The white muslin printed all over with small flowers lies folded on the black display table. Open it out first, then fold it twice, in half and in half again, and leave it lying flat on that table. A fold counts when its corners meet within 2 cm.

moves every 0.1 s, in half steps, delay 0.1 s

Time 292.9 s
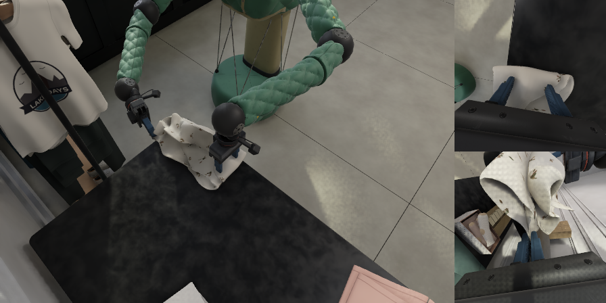C556 R443709406555522419512402482005e412697578 L506704376500600500433500426064e596655467

L509512495500500500509
L506508498
L503504500
hold
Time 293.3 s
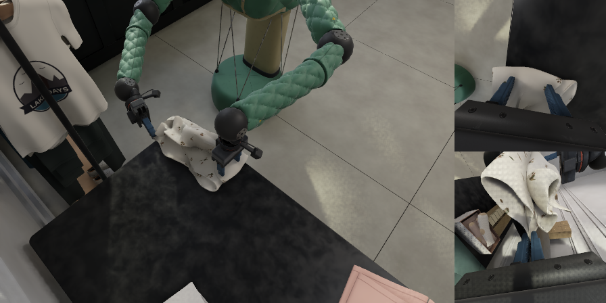C556 R443709406555522419512402482005e412697578 L507706375500600500433500426063e596656467

hold
L501502502
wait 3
R501494502500500500510
R501490502500500500512
hold
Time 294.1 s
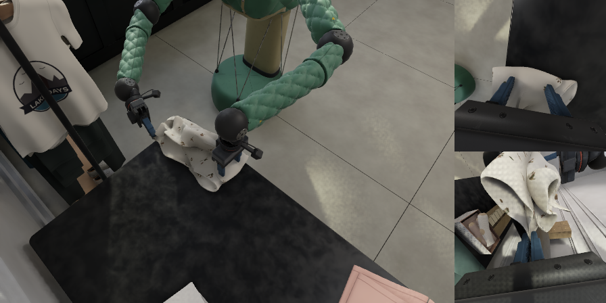C556 R443709406555522419512402482017e412697578 L507706375500600500433500426063e596656467

R500492506
R495496512
R489496518
R481494527
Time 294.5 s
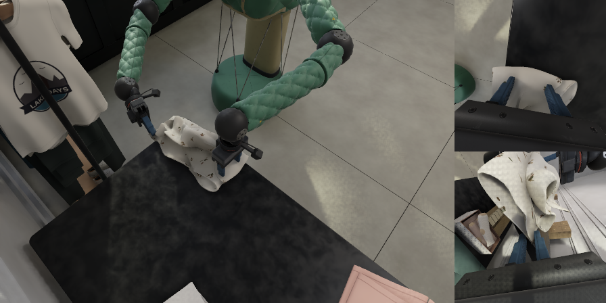C556 R442709407555522419512402481017e410698579 L507706375500600500433500426063e596656467

R478488532498500504507
R482474531492498512500
R493458525486494520508
R500446518483492526500
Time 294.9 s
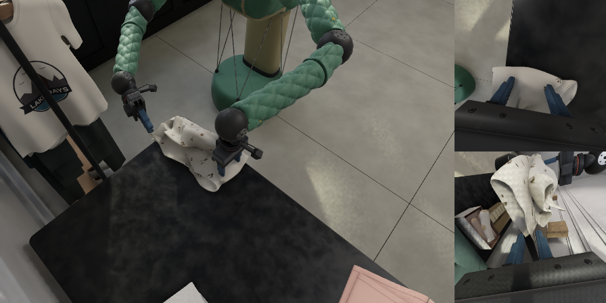C556 R439705412554522419519403486031e404698584 L507706375500600500433500426063e596656467

R503438513482492529507e496480493
R508436506480492528500e501474486 Le476504497
R511440501480492528506e511478480
R517448496481492530500
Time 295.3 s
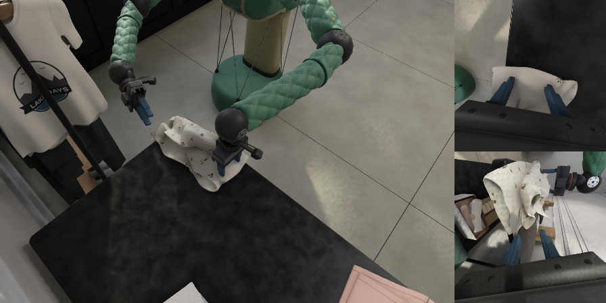C556 R440693413554522419539408501044e400692584 L507706375500600500433500426063e596656467

R521458490482492529503
R527470479486494520500
R532484470492498509500
R533490468
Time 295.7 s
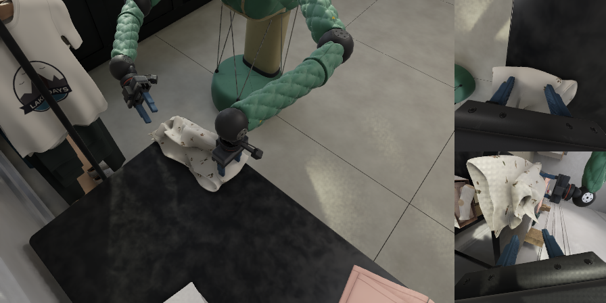C556 R445688409555522419552415512047e405689580 L507706375500600500433500426063e596656467

R526492475498500501500
R514494488
hold
hold
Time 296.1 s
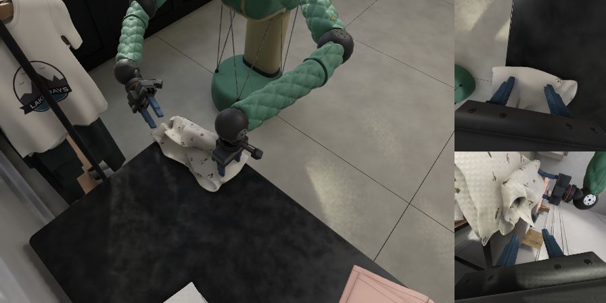C556 R449687405555522419552416512047e410689576 L507706375500600500433500426063e596655467

L500502503
R503496500 L500502503
R515500490
R526504478
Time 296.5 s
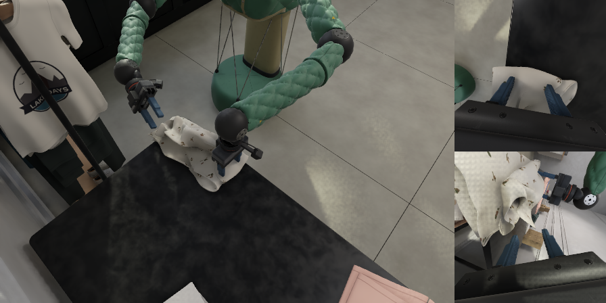C556 R450688404555522419552416512047e411689575 L507706375500600500433500426063e596656467

R533506471e563494453
R535504470500500500497 L503502503
R530502471
R530502474 L500502503
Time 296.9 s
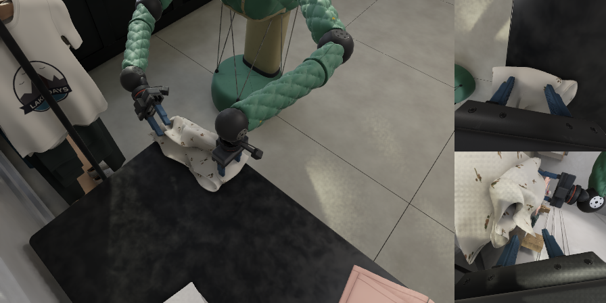C556 R456690397555522419552415512044e420687569 L507706375500600500433500426063e596656467

R526502478
R519500486
R510498494
hold
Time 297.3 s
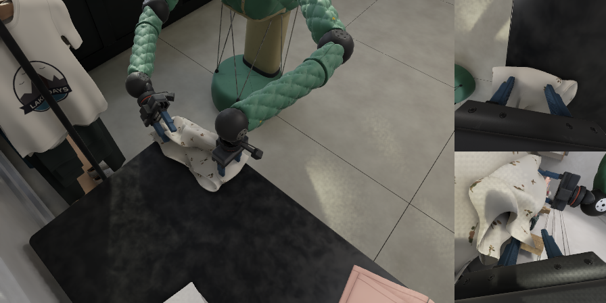C556 R461691393555522419552415512044e427686565 L507706375500600500433500426063e596656467

R501494504
R501494504500500500484
L500502503
hold
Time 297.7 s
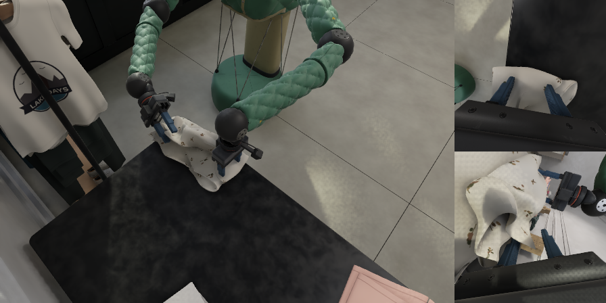C556 R461691393555522419552415512036e427686564 L507706375500600500433500426063e596656467

hold
R500494506498502501484
hold
hold
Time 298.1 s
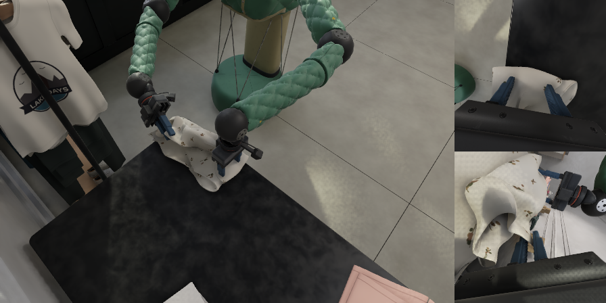C556 R461691393554522419552416512012e427687565 L507706375500600500433500426063e596656467

hold
R501494504500500500494
R501494504500500500494
hold
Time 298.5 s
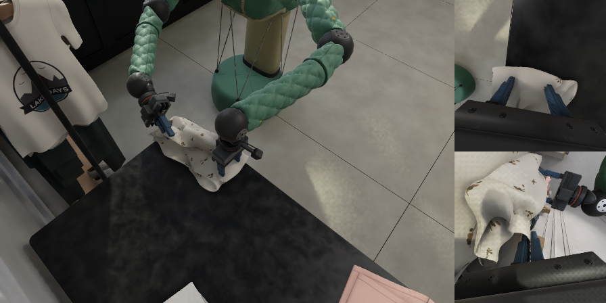C556 R461691393554522419552416512004e427686565 L507706375500600500433500426063e596656467

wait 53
R488494510505502493500
R475496517511504485500
R460498524514506477500
R458500528517508474500e487504506
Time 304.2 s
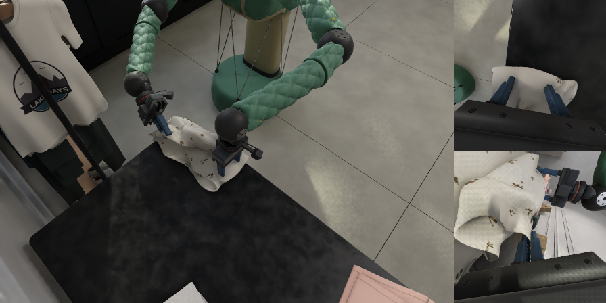C556 R456691395554522419544411505004e423687567 L507706375500600500433500426063e596656467

R461506528518508471500e485504510
R463508527519508470500e491508508
R471514525517506474500e500514503
R477512520513504481500
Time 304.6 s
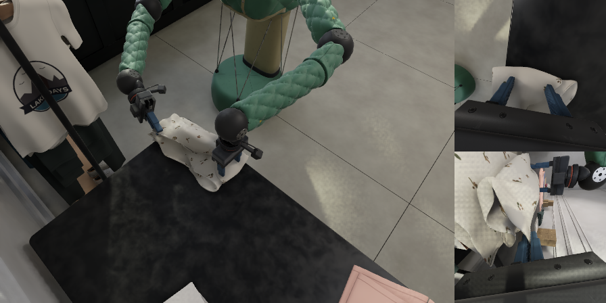C556 R449694400554522419526404491004e416688572 L507706375500600500433500426063e596656467

R488506513506502489500
hold
hold
hold
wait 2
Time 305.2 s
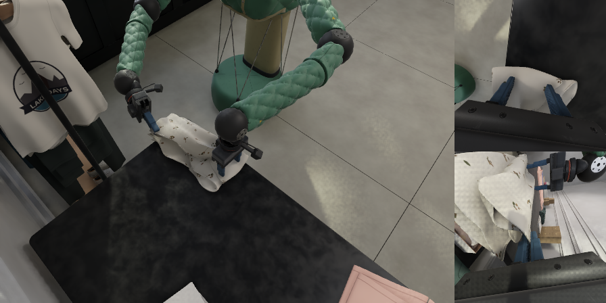C556 R447695401555522419521403488004e415690573 L507706375500600500433500426063e596656467

R498496504
hold
R500496506
R500494506500502500500
hold
R497496505502500499500
R490496506503500495500
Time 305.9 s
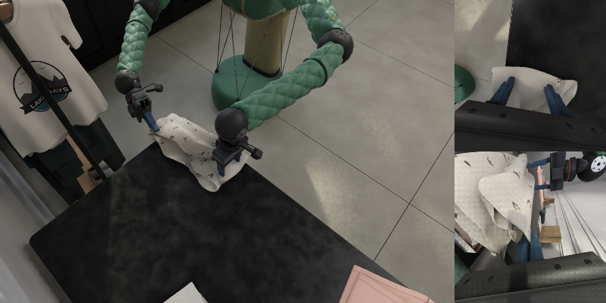C556 R447695401554522419521403488004e414690573 L507706375500600500433500426063e596656467

R481498509506502492500
R474498509506504489500
R472496511506504489500
R478498511506502492500
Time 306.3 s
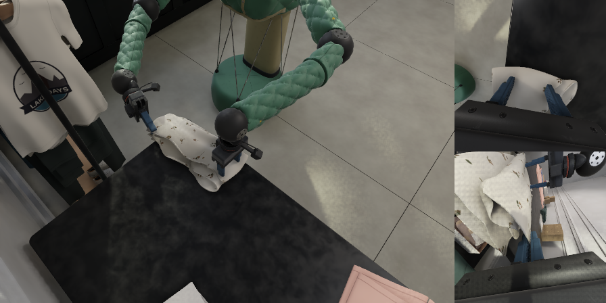C556 R444696402555522419515402484004e413690574 L507706375500600500433500426063e596656467

R482496510503502497500
R491496508
hold
hold
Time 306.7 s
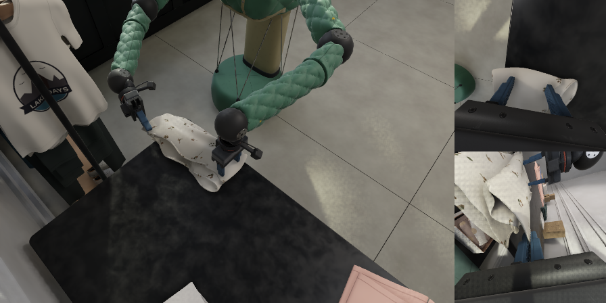C556 R441696403554522419513403481004e412690575 L507706375499600500433500426063e596656467

hold
R498478501
R502460496
R505440490
R507430486e535454464
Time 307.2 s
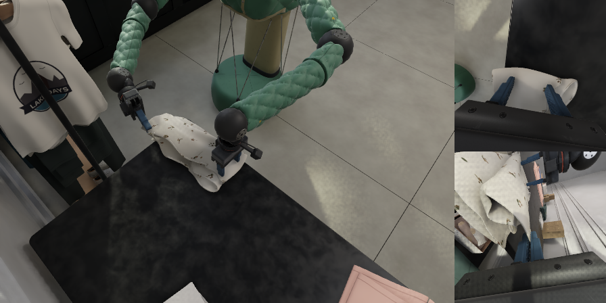C556 R442692401554523419513403481004e413686573 L507706375499600500433500426063e596656467

R508428485e538450464
R508438488e539460466
R506460495e536478474
Re530490479
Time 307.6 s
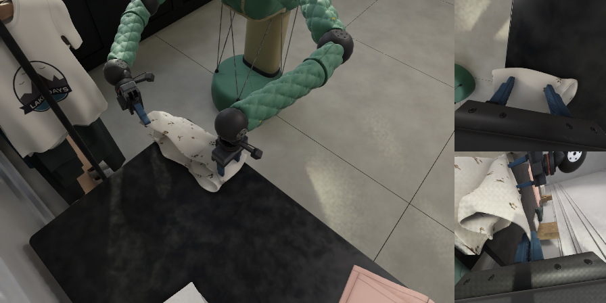C556 R444680398554523419513403481004e416678569 L507706375499600500433500426063e596656467

hold
hold
hold
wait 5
R495514515
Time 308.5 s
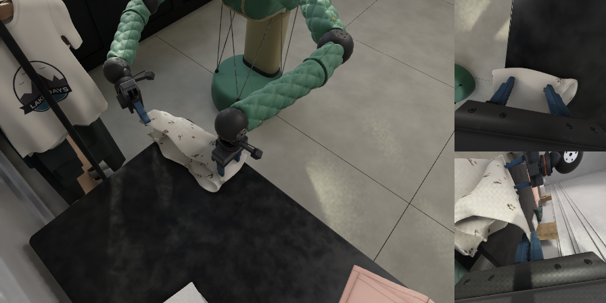C556 R444680398554523419513403481004e416678569 L507706375499600500433500426063e596656467

R491538526
R488552532
R492544528
R495536525
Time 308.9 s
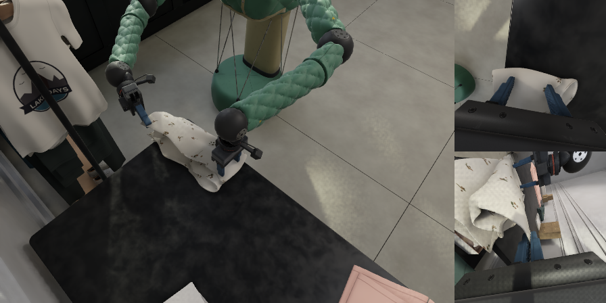C556 R442689402554523419513403481004e411686574 L507706375499600500433500426063e596656467

R497526521500500500510
R497512515
hold
hold
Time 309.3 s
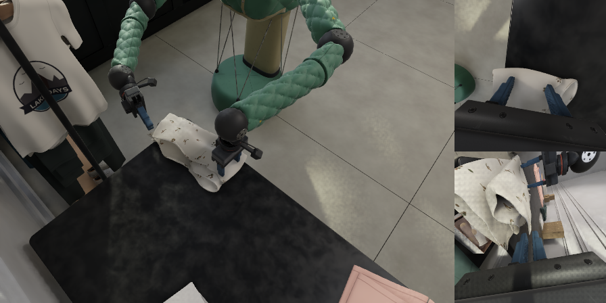C556 R442693404554523419513403481014e409689576 L507706375499600500433500426063e596656467

R503496503500500500506
hold
R500494506
R492492515e506500495
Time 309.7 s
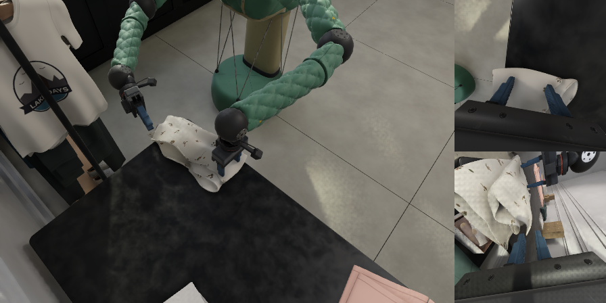C556 R442693405554523419512403481020e409689576 L507706375500600500433500426063e596656467

R483490526e492502507
R475488538e480506517
R471488543500500497504e476510524
R479496534508502488500
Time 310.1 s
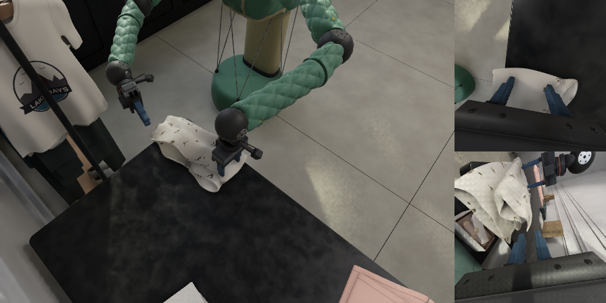C556 R438692411554522419512403481020e402689582 L507706375500600500433500426063e596656467

R489504520516506476507
R496508514519508470500
R496508514521508469503
R495508515521508469500
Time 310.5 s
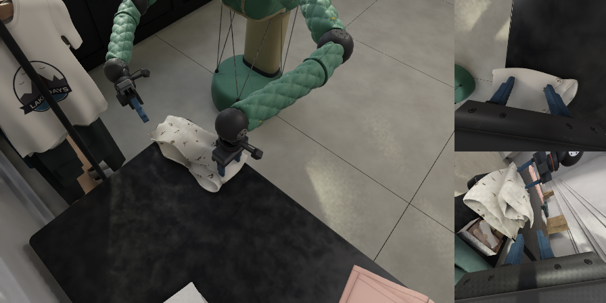C556 R436694414554522419493405469030e399690585 L507706375500600500433500426063e596656467

R493508514522510468500
R495506510521510469500e508502493
R500502506521508469500e512498490
R503502503519508470500
